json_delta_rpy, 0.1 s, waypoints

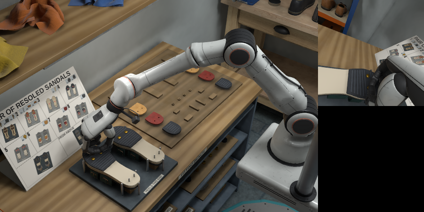R 627 442 900, -1 -1 -100, 49 87 -1, 0, tips 24 59 152, 27 73 154, 9 62 98, -14 57 87, -30 57 78. Base. Camera -233 1222 2130, 45 -60 -66, -79 -61 2

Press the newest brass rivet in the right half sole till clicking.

{"arm": {"position": {"x": -0.4, "y": -1.4, "z": 16.2}, "rotation": {"roll": -0.2, "pitch": 0.1, "yaw": 0.1}, "thumb": {"thumb_x": 0.0, "thumb_y": -8.0, "thumb_z": 2.0}, "index": {"index_x": -2.0, "index_y": 9.0, "index_z": 3.0}, "middle": {"middle_x": -1.0, "middle_y": 2.0, "middle_z": 5.0}, "ring": {"ring_x": -1.0, "ring_y": 1.0, "ring_z": 5.0}, "little": {"little_x": 0.9, "little_y": -0.1, "little_z": 1.1}}, "base": {"forward": 0.0, "left": 0.2, "turn_left": 0.0}}
